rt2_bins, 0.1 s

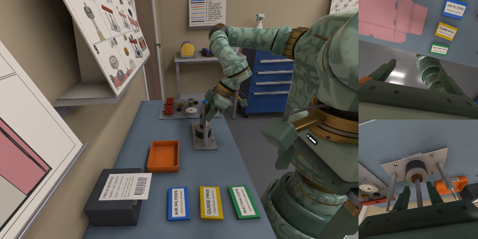R 447 -125 82, 50 -2 -86, 2 100 -1, 43. L 346 272 188, 0 0 -100, 0 -100 0, 110. Base. Camera 531 438 434, 2 -85 -53, -100 1 -4

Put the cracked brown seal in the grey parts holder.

0 128 128 124 128 128 128 155 128 128 128 128 128 128 0 128 128 128
